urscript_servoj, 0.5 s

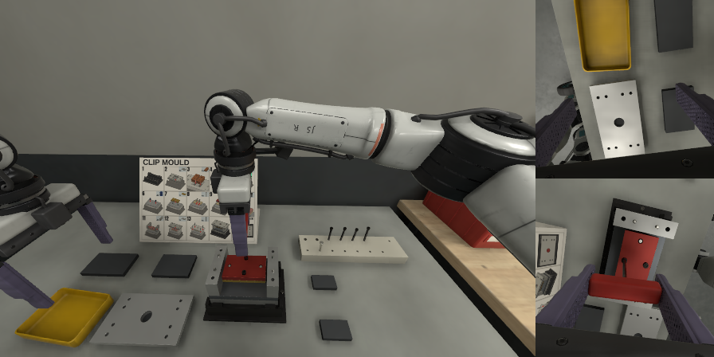R joints 105 2 -89 78 -76 95 -16, 440 52 216, 0 0 -100, -100 -4 0, 75. L joints 124 76 -114 110 -80 96 -60, 392 395 178, 0 0 -100, 100 -4 0, 128. Torso joints 395. Base. Camera 160 -1 527, 86 -1 -51, -1 -100 0
servoj([1.8387, 0.0432, -1.5454, 1.3595, -1.3193, 1.6563, -0.2807]) # right
rq_move(105) # right
servoj([2.1646, 1.3335, -1.9970, 1.9186, -1.3928, 1.6699, -1.0424]) # left
rq_move(0) # left
set_torso([0.395])
set_base([0.000, 0.000, 0.0000])

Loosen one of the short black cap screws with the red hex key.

servoj([1.7955, 0.0458, -1.4935, 1.3657, -1.3669, 1.7030, -1.3386]) # right
rq_move(125) # right
servoj([2.1648, 1.3325, -1.9968, 1.9177, -1.3923, 1.6703, -1.0424]) # left
